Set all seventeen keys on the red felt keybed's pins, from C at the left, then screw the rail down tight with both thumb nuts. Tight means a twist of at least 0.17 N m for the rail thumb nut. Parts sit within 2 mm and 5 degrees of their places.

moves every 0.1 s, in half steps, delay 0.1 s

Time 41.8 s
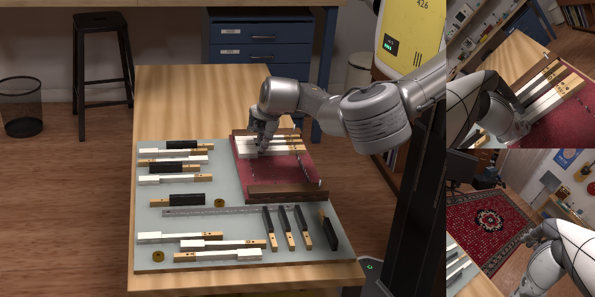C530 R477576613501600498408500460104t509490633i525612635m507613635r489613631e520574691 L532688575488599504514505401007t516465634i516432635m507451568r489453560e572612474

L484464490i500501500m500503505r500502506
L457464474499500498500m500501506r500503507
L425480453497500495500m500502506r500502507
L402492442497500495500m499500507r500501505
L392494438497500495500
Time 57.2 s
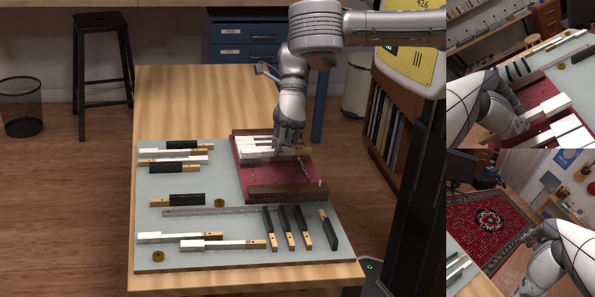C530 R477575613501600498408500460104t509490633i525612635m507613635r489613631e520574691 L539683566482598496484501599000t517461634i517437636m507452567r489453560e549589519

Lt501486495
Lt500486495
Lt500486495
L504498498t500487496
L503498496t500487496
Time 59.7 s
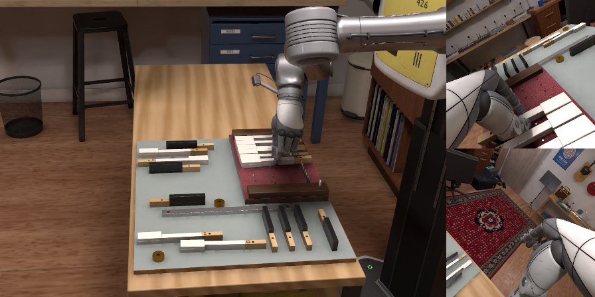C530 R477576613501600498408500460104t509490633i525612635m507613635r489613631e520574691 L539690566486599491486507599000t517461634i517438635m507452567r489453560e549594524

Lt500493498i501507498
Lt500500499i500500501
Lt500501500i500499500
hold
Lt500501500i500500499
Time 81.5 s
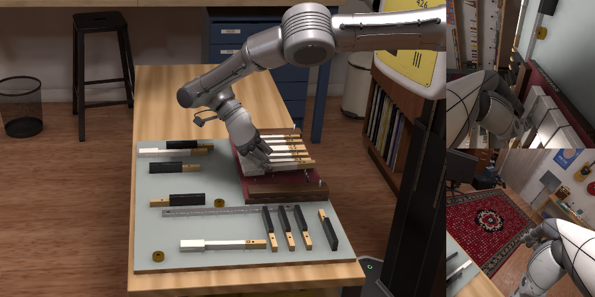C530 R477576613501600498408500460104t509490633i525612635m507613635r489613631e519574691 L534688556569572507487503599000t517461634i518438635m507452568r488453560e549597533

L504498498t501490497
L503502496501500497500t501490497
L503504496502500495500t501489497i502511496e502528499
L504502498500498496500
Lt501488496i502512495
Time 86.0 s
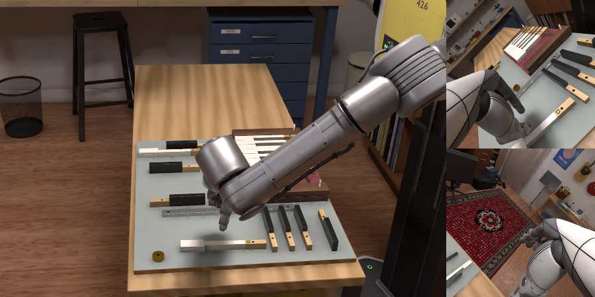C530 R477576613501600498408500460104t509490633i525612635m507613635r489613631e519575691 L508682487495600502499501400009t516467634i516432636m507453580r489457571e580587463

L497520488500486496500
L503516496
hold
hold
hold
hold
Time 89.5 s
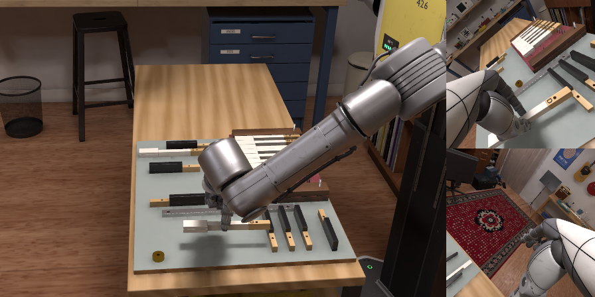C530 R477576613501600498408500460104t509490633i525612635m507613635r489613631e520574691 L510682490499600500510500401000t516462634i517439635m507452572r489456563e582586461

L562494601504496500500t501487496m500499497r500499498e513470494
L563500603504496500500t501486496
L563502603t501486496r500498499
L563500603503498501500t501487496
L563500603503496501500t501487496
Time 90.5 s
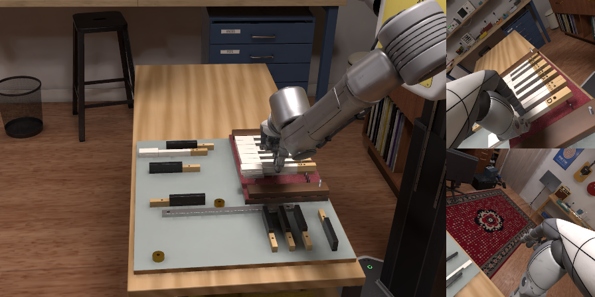C530 R477575613501600498408500460104t509490633i525612635m507613635r489613631e520574691 L540680542497600503516503401001t516462634i517439636m507451568r489453560e581574464

L511518510503500501500t501487496
Lt501487496
Lt501487496
L502498499t501487496
Lt501487496
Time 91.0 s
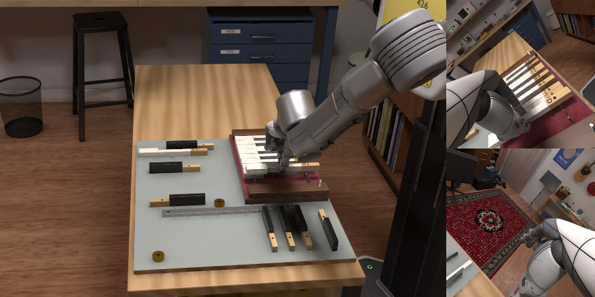C530 R477576613501600498408500460104t509490633i525612635m507613635r489613631e520574691 L542683546497600504516505401001t516462634i517439636m507451568r489453560e579577465

Lt501487496
Lt501487496
L501498497t501486496
Lt501486496
Lt501487496
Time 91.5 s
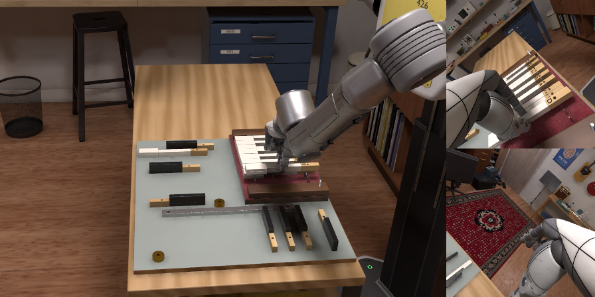C530 R477576613501600498408500460104t509490633i525612635m507613635r489613631e520574691 L542683546497600504516505401001t516462634i517439636m507451568r489453560e579578465

Lt501487496
Lt501487496
L502500499t501486495
L503504501496500500500t501486495
L505508502494498501500t500487496
L504508503t500487496
L503508501t500487496
L504508498499502498500t500486496
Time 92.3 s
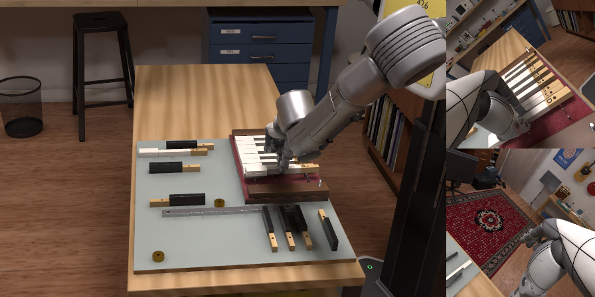C530 R477576613501600498408500460104t509490633i525612635m507613635r489613631e520574691 L542685546497600502517502401001t516462634i517439635m507451568r489453560e577577467

L504510498t500486496
L503510501500502500500t500486496
L503510501t500486496
L503512501501502502500t500487496
L503512501t500487495
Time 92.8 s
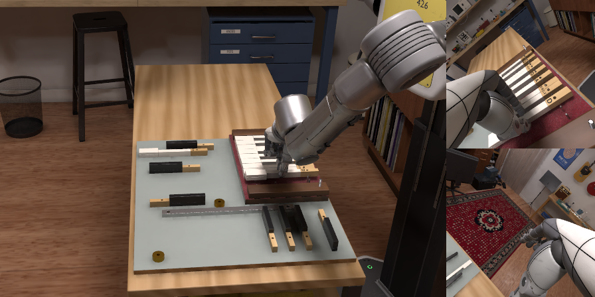C530 R477576613501600498408500460104t509490633i525612635m507613635r489613631e520574691 L542688546497600501515502401001t516462635i517439636m507451568r489453560e576579467

L502506499t500486495
Lt500486496
Lt500487496
Lt500486496
Lt500490497i501509497
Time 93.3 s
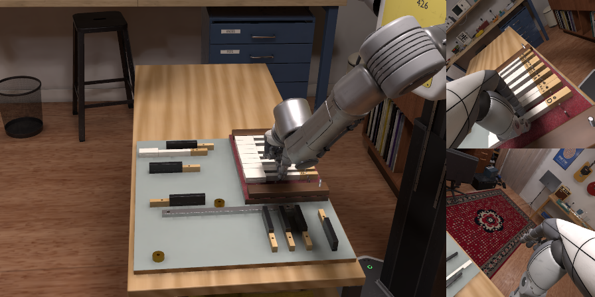C530 R477576613501600498408500460104t509490633i525612635m507613635r489613631e520574691 L542690547497600502515502401001t516462634i517439635m507451568r489453560e576581467

Lt500497499i500503499
Lt500501500i500499500
hold
Lt500501500i500499500
Lt500501500
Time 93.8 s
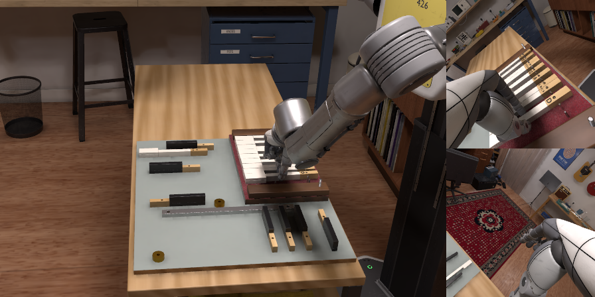C530 R477576613501600498408500460104t509490633i525612635m507613635r489613631e520574691 L542690547497600502515502401004t516464635i517437636m507451568r489453560e576581467

Lt499503500i499497500
Lt499504500i499496500
Lt500502500m500500502r500501502
hold
Li499496500
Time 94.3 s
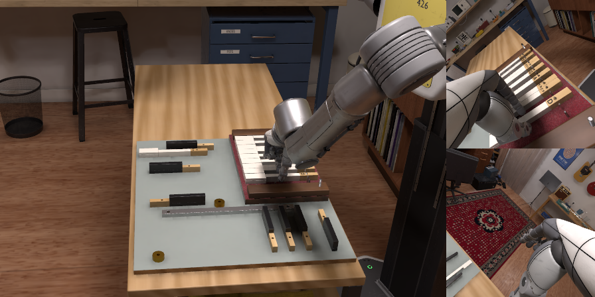C530 R477576613501600498408500460104t509490633i525612635m507613635r489613631e520574691 L542690546497600502515502401008t516468635i517435635m507451569r489454561e576581467

L503494501i499495500m500501505r500501504
L501484502i499494500m500500505r500501506
L493466503i499494501m500501507r500501506
L478454510499500503500m499501505r500501505
L441462525i500501500m499501504
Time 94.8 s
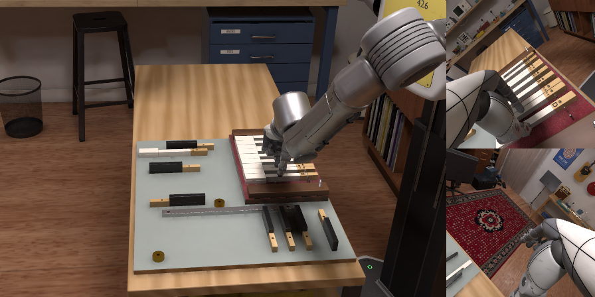C530 R477576613501600498408500460104t509490633i525612635m507613635r489613631e520574691 L541685547496600502515502401010t516467635i516429636m507452576r489455568e576578468

L408476539498500505500r500501502
L390490544499500507500m500500502
L387496546499500507500i500502500
L387498546500500509500
L389498545498500510500
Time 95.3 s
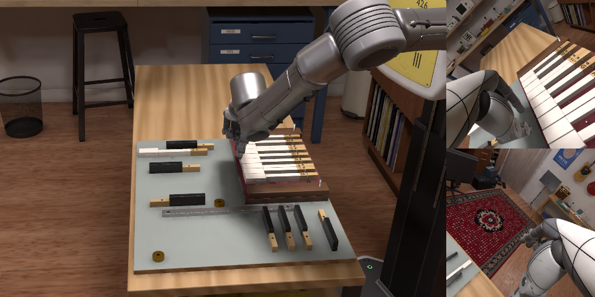C530 R477576613501600498408500460104t509490633i525612635m507613635r489613631e520574691 L513681558493600500514501401009t516467635i516431636m507453579r489457571e565577482

L389498545498500510500
L388498548498500510500
L388500548500500509500
L390502544500500509500
L402508541498500510500
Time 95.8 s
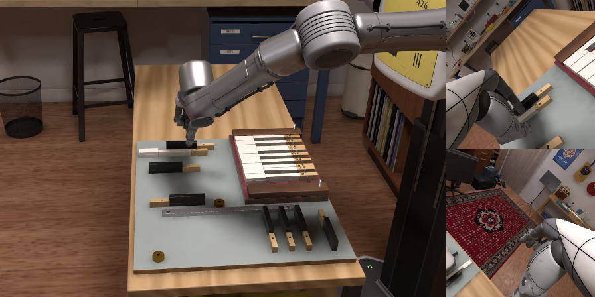C530 R477576614501600498408500460104t509490633i525612635m507613635r489613631e520574691 L482681571487599499513501401009t516467635i516431636m507453580r489457571e553586505

L425514533498500510500
L456520520
L485524507
L499516498
hold
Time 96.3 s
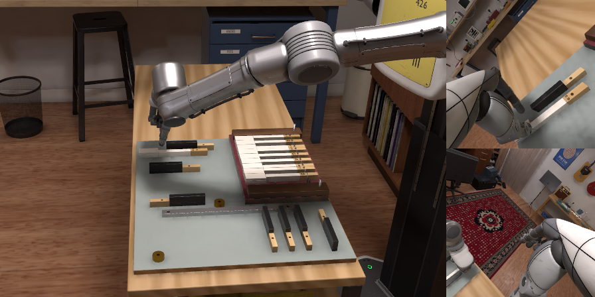C530 R477576614501600498408500460104t509490633i525612635m507613635r489613631e520574691 L467686577483599499513501401009t516467635i516431636m507453580r489457571e550603524

hold
hold
hold
hold
L507498497
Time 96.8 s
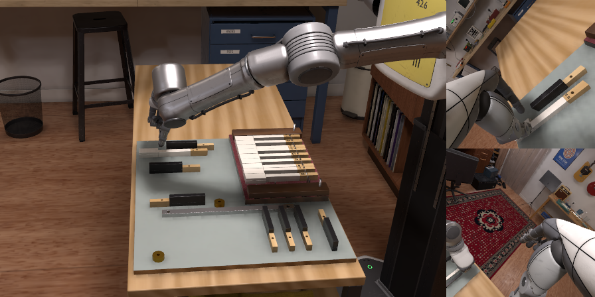C530 R477576614501600498408500460104t509490633i525612635m507613635r489613631e520574691 L467686577482598498513501401009t516467635i516431636m507453580r489457571e550603524

hold
hold
hold
L506500499
L506510499
L507520497
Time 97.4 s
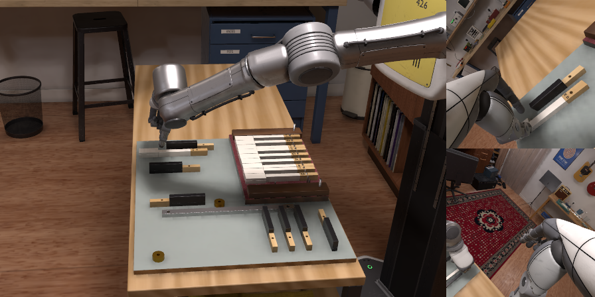C530 R477576613501600498408500460104t509490633i525612635m507613635r489613631e520574691 L467687577482598498513501401009t516467635i516431636m507453580r489457571e550603524

L507528497
L505528497501500502500
L506520499
L504512500t500497500i500502500
Lt501494500i501505500
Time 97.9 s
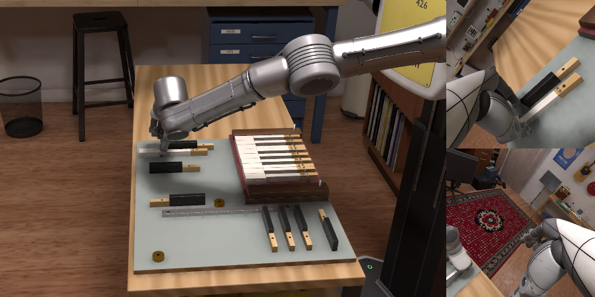C530 R477576613501600498408500460104t509490633i525612635m507613635r489613631e520574691 L467694577482598499513501401009t516467635i516431636m507453580r489457571e551610525

Li501506500
Lt501494500i501506500
Lt500497500i500506500
Lt500495498i500505498
Lt501491496i501509496m500500497r500500498
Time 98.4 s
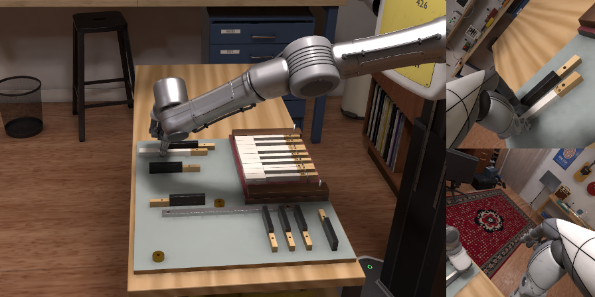C530 R477576613501600498408500460104t509490633i525612635m507613635r489613631e520574691 L467694577482598499513501401001t516462635i517437637m507453580r489457571e551611526

L505498497t501486495i502512495r500500497
Lt501486496m500500496r500500497
L505490497t501487496m500500497r500500497
L505480497t501488496m500500497r500500497
L505462497t501488496m500500497r500500497
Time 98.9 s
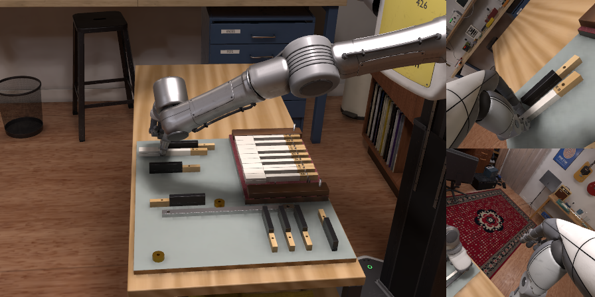C530 R477576613501600498408500460104t509490633i525612635m507613635r489613631e520574691 L467693577481598499513501401000t517461634i517437635m507453575r489456567e551610525

L511446495t501488496m500500497r500499497
L530436484t500488496m500500497r500499497
L555438470t500488496m500500497r500499497
L580460454502500499500t500488496m500500497
L598484446t500488496m500500497r500499498
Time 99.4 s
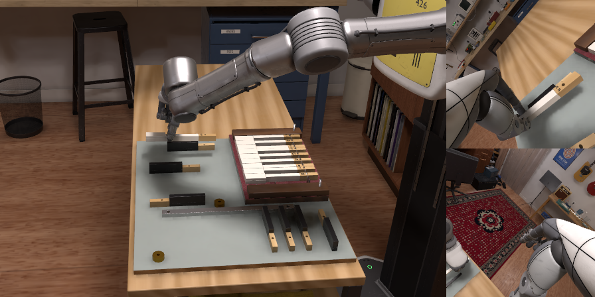C530 R477576614501600498408500460104t509490633i525612635m507613635r489613631e520574691 L475679573481598498513501401000t517461634i517437635m507453571r489455562e551593513

L605496442t500488496m500499497
L605500442503500496500t500488496r500498499
L605500442t500488496i502513495
L605502442501500497500t500488496
L605502442t500488496
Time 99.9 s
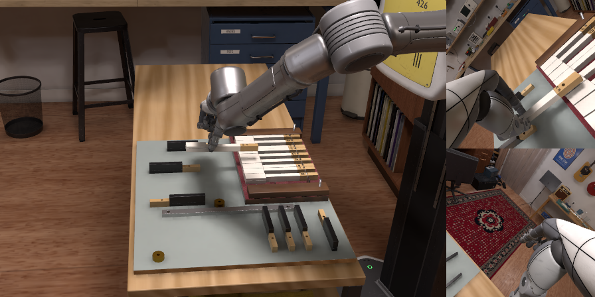C530 R477576613501600498408500460104t509490633i525612635m507613635r489613631e520574691 L502678557481598500514502401000t517461634i517438635m507452568r489453560e562580487

L606502444501500497500t500488496i502512496
L604502443t500488496
L602504444501500497500t500488496
L592506451t500488496
L574512459501500497500t500488496
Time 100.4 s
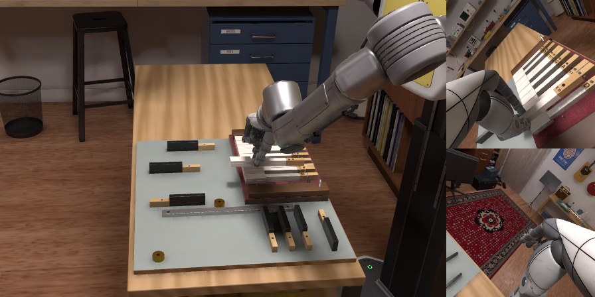C530 R477576613501600498408500460104t509490633i525612635m507613635r489613631e520574691 L529679543481598500515503401000t517461634i517437635m507452568r489453560e578575466

L545520474t500488496
L521526488t500488496
L507518497t500488496
Lt500488496
Lt500488496
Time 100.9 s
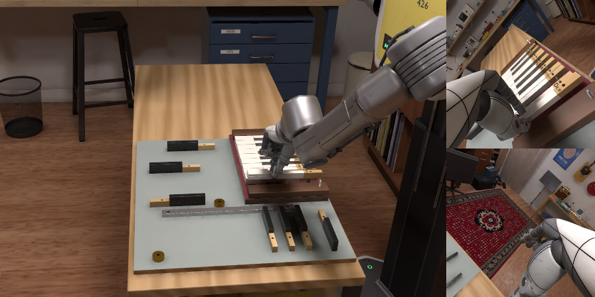C530 R477576613501600498408500460104t509490633i525612635m507613635r489613631e520574691 L537683538482598501515504401000t517461634i517437635m507452568r489453560e585579460

Lt500488496
Lt500488496
Lt500488496
L500498500t500488496
Lt500488496
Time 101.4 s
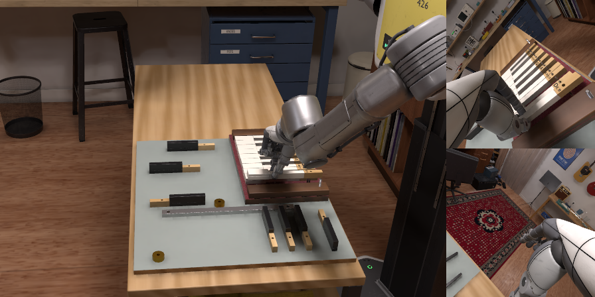C530 R477575613501600498408500460104t509490633i525612635m507613635r489613631e520574691 L537683538482598501515503401000t517461634i517437635m507452568r489453560e585578460

Lt500488496
L503500501t500488496
Lt499488496
Lt499488496
L502500499502500499500t499488496
L502504499503500496500t499488496
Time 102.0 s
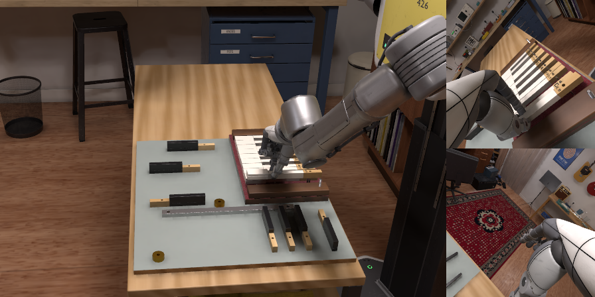C530 R477576613501600498408500460104t509490633i525612635m507613635r489613631e520574691 L537684538482598501515503401000t517461634i517437635m507452568r489453560e584579460

L504506498t499488496
L503506501t499488496
L503508501t499488496
L502510499501502497500t499488496
L502510499500502496500t499488496
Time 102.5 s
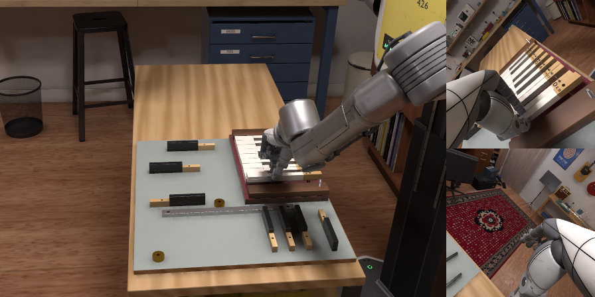C530 R477576613501600498408500460104t509490633i525612635m507613635r489613631e520574691 L537686538484599502515504401000t517461634i517437635m507452568r489453560e584581460

L500508500501502493500t499488496
L500504500501502493500t499488496
L502502499500500496500t499488496
Lt499488496
Lt499488496
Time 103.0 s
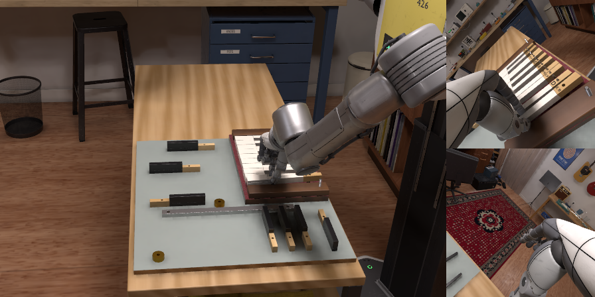C530 R477575613501600498408500460104t509490633i525612635m507613635r489613631e520574691 L537687538489599503514504401000t517461634i517437635m507452568r489453560e582582461

Lt499488496
Lt499494498i501507498
Lt500501500i500501500
Li500499500
Lt500501500
Lt500501500i500500499
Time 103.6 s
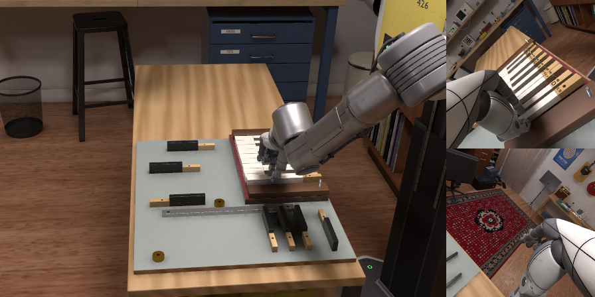C530 R477576613501600498408500460104t509490633i525612635m507613635r489613631e520574691 L537687538489599502514504401002t517461634i517435636m507452568r489453560e582582461

Lt500502500i500499499
Lt499504500i499497499
Lt499505501
L503498501t499507501i500497500
L504492498t499507501i500499501
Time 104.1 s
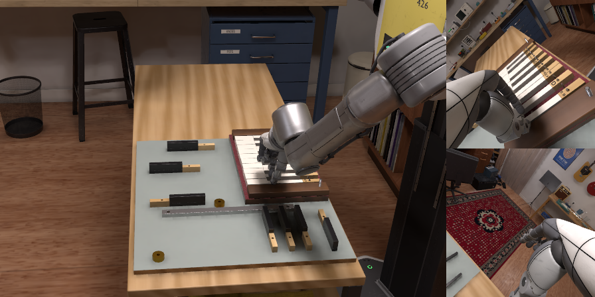C530 R477576613501600498408500460104t509490633i525612635m507613635r489613631e520574691 L537687539489599503514504401005t516463633i517432635m507452568r489453560e582582461

L499482503t500502500i500498500m500501513r500503511
L492468511t500494499i500503499m500501512r500503510
L473466528t501489498i501508498m500500506r500502505
L448476549499500503500t500501500i500499500m500500503r500500503
L427486567t500498500i500502500m500500501r500500501
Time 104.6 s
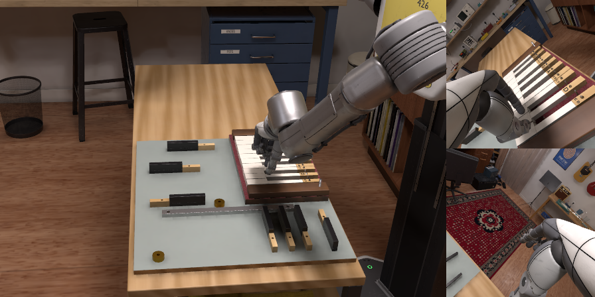C530 R477575613501600498408500460104t509490633i525612635m507613635r489613631e520574691 L533682543489599503514504401000t517461633i517436634m507453577r489456569e580578464

L420494575498500505500t499506501i499497501r500500503
L416496576m500500501
L418498576498500505500
L420498575498500505500
L420498575498500505500
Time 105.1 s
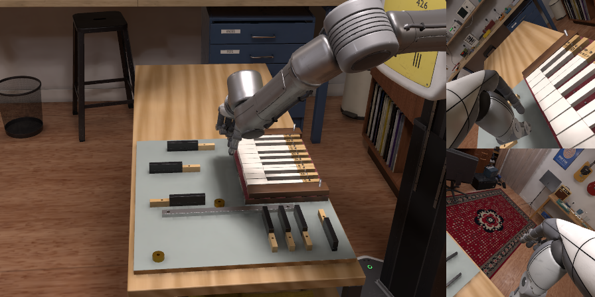C530 R477576613501600498408500460104t509490633i525612635m507613635r489613631e520574691 L510681563487599501513502401007t516466634i517433635m507453580r489456572e563579484

L419498573499500507500
L419500573499498507500
L429504566498498505500
L442510556498500505500
L460516536
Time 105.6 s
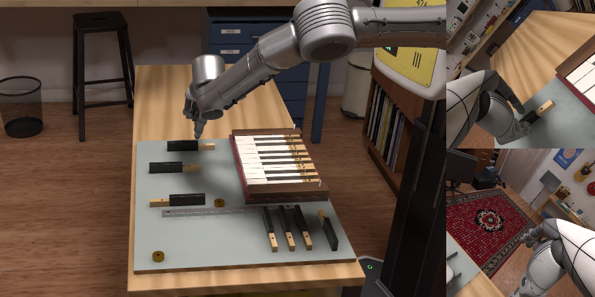C530 R477576614501600498408500460104t509490633i525612635m507613635r489613631e520574691 L488682582484599499513501401007t516467634i517433635m507453580r489456572e552584509

L481522516
L496520502
hold
L504500498
hold
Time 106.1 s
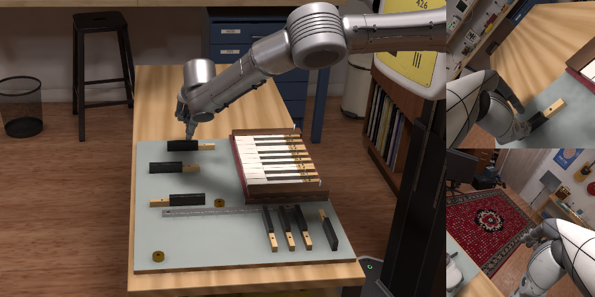C530 R477576613501600498408500460104t509490633i525612635m507613635r489613631e519574691 L484686586482598499513501401007t516467634i517433635m507453580r489456572e550591516

hold
L504508498
L505516497498500501500
L505520497
L504518498
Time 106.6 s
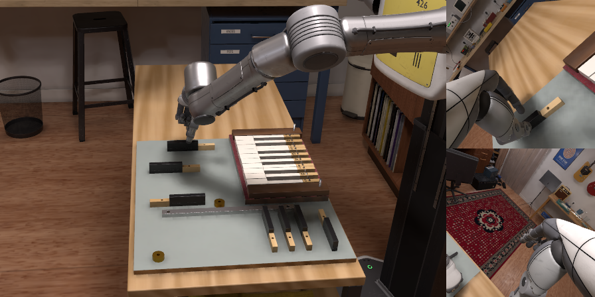C530 R477576613501600498408500460104t509490633i525612635m507613635r489613631e520574691 L484689586482598498513500401007t516467634i517433635m507453580r489456572e550592516

L504514500
L504510500t500499500
Lt501496500i501503500
hold
Lt500496500i500503500
